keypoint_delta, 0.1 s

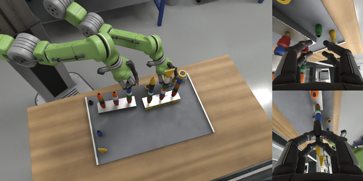R -7 719 404, 39 92 3, -6 -1 100, 10, tips 19 -13 146, 18 14 146, -18 6 146, -18 -4 146. L 194 901 510, 47 85 -25, 46 0 89, 28, tips 18 22 147, 18 -22 147, -18 -22 146, -18 22 147. Base. Camera 992, 1 89 45, 100 -1 0

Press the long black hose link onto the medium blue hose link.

R501506504497500512499500492t500518491i500473486m500474484r500526484 L500500500498501496502501504t500501500i500500500m500500500r500500500 B500500500
